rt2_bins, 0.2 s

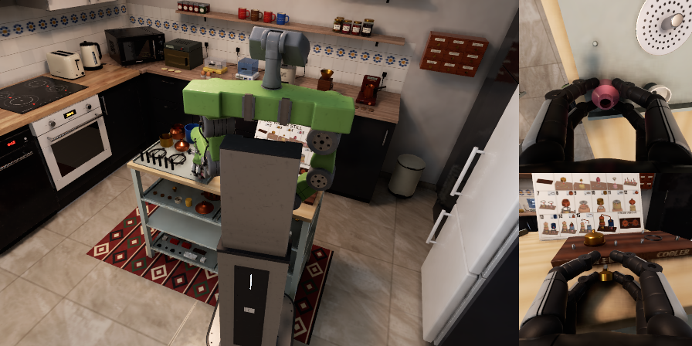R 354 26 26, 93 -35 -9, -35 -94 0, 12, tips 18 -14 147, 18 14 147, -18 17 147, -18 -16 147. L 439 407 29, 0 0 -100, 94 -35 0, 16, tips 18 16 146, 18 -16 145, -18 -17 145, -18 17 146. Base. Camera -989 -100 1109, 81 10 -58, 17 -98 6

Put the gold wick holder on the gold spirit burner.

0 128 128 128 128 128 128 228 128 127 128 128 128 128 128 128 127 128 128 128 128 128 128 128 128 128 252 128 128 128 128 128 128 128 128 128 128 128 128 128 128 128
